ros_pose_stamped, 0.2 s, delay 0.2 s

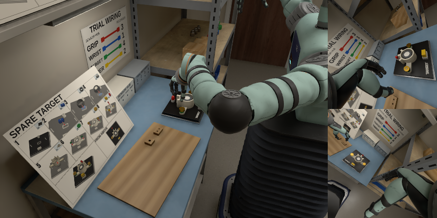R 267 -182 434, -34 7 -94, 92 -19 -34, 81, tips 13 -10 103, 18 89 104, 3 90 105. L 474 129 173, 2 -1 -100, -73 68 -2, 36, tips 13 -15 105, 21 -63 105, 6 -64 105. Base. Camera 274 894 712, 26 -75 -61, -95 -32 0
right_pose: {position: {x: 0.2665, y: -0.1825, z: 0.4338}, orientation: {x: -0.764, y: -0.621, z: 0.110, w: 0.137}}
right_gripper: {position: 0.0806}
right_thumb: {thumb_x: 0.0126, thumb_y: -0.0104, thumb_z: 0.1033}
right_index: {index_x: 0.0178, index_y: 0.0891, index_z: 0.1042}
right_middle: {middle_x: 0.0034, middle_y: 0.0896, middle_z: 0.1052}
left_pose: {position: {x: 0.4743, y: 0.1295, z: 0.1729}, orientation: {x: -0.399, y: 0.917, z: -0.008, w: 0.006}}
left_gripper: {position: 0.0358}
left_thumb: {thumb_x: 0.0127, thumb_y: -0.0151, thumb_z: 0.1048}
left_index: {index_x: 0.0206, index_y: -0.0632, index_z: 0.1052}
left_middle: {middle_x: 0.0056, middle_y: -0.0638, middle_z: 0.1051}
base: {forward: 0.0000, left: 0.0000, turn_left: 0.000}

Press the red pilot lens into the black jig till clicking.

right_pose: {position: {x: 0.2662, y: -0.1820, z: 0.4339}, orientation: {x: -0.764, y: -0.621, z: 0.110, w: 0.136}}
right_thumb: {thumb_x: 0.0126, thumb_y: -0.0102, thumb_z: 0.1033}
right_index: {index_x: 0.0178, index_y: 0.0890, index_z: 0.1043}
right_middle: {middle_x: 0.0034, middle_y: 0.0894, middle_z: 0.1053}
left_pose: {position: {x: 0.4549, y: 0.1736, z: 0.1757}, orientation: {x: -0.436, y: 0.900, z: -0.002, w: 0.002}}
left_thumb: {thumb_x: 0.0128, thumb_y: -0.0152, thumb_z: 0.1048}
left_index: {index_x: 0.0205, index_y: -0.0627, index_z: 0.1052}
left_middle: {middle_x: 0.0056, middle_y: -0.0643, middle_z: 0.1050}
